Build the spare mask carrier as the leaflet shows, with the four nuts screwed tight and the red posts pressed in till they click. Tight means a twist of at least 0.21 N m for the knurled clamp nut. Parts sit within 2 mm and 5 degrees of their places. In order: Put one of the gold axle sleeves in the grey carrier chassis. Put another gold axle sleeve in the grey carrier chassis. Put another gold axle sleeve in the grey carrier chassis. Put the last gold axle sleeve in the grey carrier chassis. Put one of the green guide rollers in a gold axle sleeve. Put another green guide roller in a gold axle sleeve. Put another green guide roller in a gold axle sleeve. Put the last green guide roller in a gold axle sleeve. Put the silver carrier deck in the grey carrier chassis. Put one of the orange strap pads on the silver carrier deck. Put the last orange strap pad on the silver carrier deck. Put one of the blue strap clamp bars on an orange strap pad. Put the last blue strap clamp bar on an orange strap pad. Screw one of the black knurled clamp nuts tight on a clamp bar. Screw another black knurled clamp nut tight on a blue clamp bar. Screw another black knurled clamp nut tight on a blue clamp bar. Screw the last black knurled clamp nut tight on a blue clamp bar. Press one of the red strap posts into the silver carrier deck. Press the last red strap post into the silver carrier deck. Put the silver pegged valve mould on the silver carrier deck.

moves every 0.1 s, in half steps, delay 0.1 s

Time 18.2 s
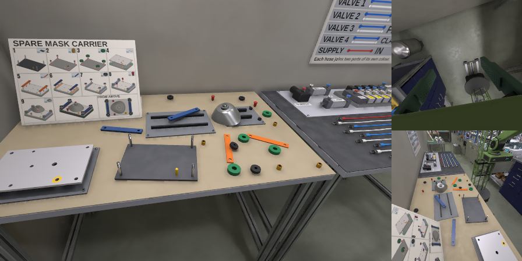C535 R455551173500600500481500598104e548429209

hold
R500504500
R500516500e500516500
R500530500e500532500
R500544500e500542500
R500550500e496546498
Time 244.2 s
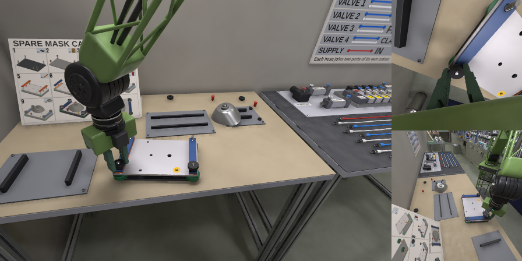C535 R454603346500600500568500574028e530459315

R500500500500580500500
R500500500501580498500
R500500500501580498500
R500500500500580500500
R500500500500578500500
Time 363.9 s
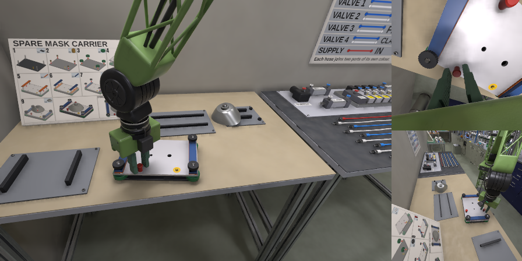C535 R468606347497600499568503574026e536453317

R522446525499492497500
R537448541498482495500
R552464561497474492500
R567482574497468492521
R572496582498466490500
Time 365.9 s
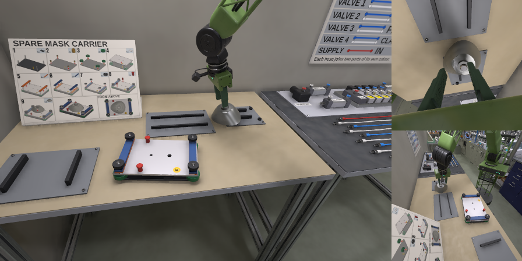C535 R533591425525596514467495594047e571447355

R511498515503494499500
hold
hold
R500500500
hold
hold
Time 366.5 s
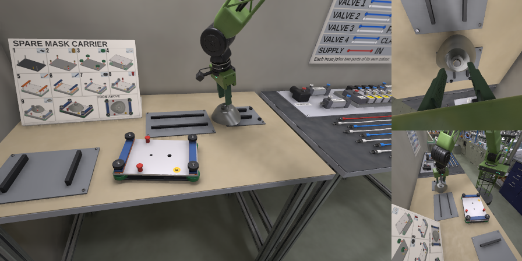C535 R535591428525595516463494593047e572447356

R499504502500496500500
R499510502500490500500
R501516503498488499500
R503518503498490499500
R504526506
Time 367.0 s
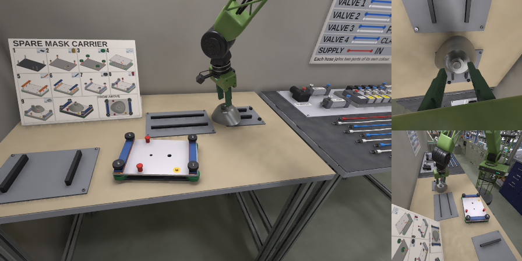C535 R536593428524596517457495590047e572448357

R507530505500498500500
R507526505
R504514502
R502506501
hold
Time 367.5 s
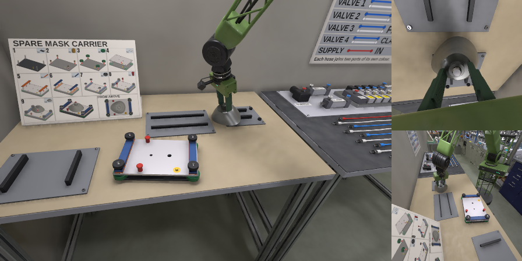C535 R537599429524596518455495589047e571451360

hold
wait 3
R500500500500500500460
R500500500500500500460
R500500500500500500460
R500500500500500500466
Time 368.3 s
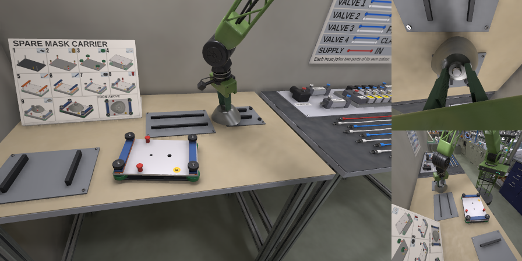C535 R537599429524596518455495589032e571451360

hold
hold
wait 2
R499482497
R497464497
R488444486500508500500
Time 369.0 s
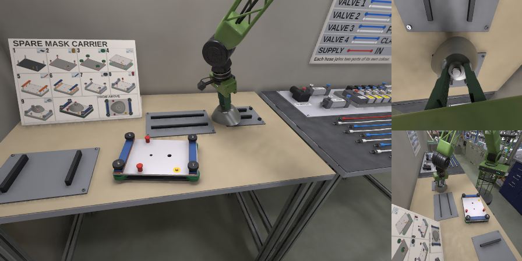C535 R537598429524596517455495589031e571451360

R477434473499518502500
R463446454498538504500
R453464441498556506500
R444482433497564507500
R441488428499564508500
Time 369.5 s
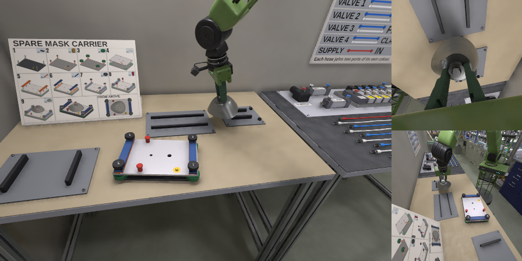C535 R530586420524597509481496598031e571445352

R438488426501564509500
R437488428501566509500
R437488428501566509500
R437488428503566508500
R435488427505566509500
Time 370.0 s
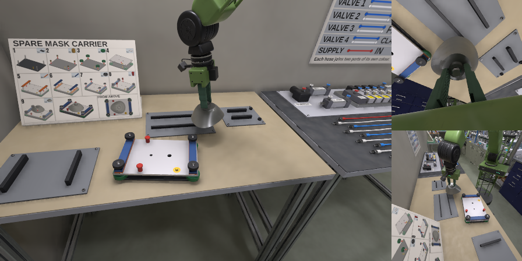C535 R513584400517598495541497591031e565444345

R436488430505564509500
R438486431506564507500
R438488431506566507500
R436488430507566505500
R439488433507564505500
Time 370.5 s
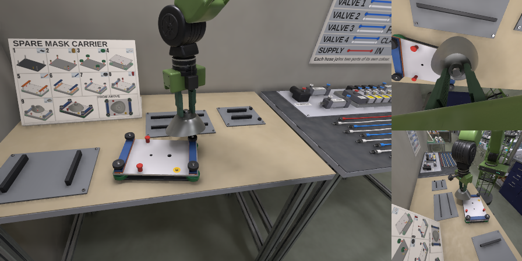C535 R496582381506600494587498550031e560440333

R439488438507562503500
R449488442507556503500
R458498454506544502500
R472508469504530502500
R486516486502516501500
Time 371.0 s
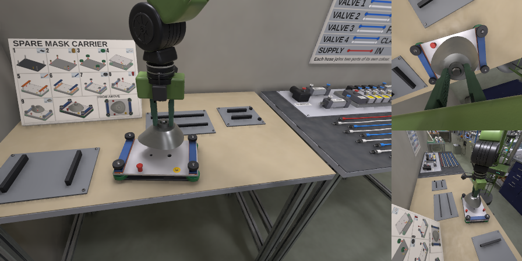C535 R482581364501600499600499498031e554439322

R496516494
R501508498
hold
hold
hold
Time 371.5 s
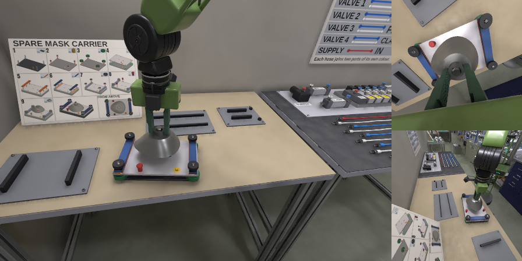C535 R480585362500600499600500491031e552441321

hold
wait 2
R498510499502502501500
R496524498
R496528500
R496522500502502501500
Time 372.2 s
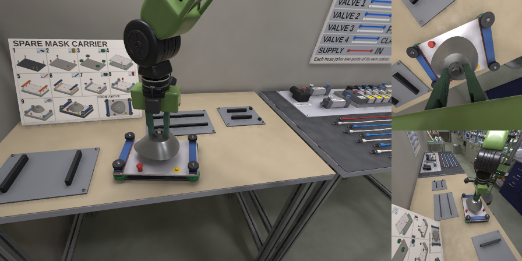C535 R479588362500600500600500491031e550443322

R498518499
R499516497
R500516500
R500514500
R502508501
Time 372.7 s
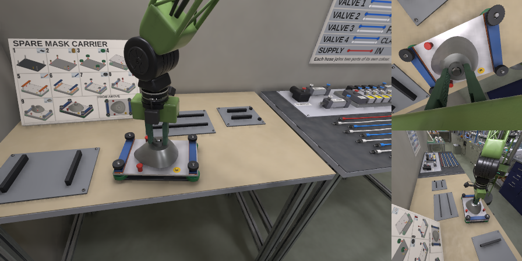C535 R479596362500600501599500490031e546447324

hold
hold
R500498500
R500494500
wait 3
R500500500500500500514
R500500500500500500509
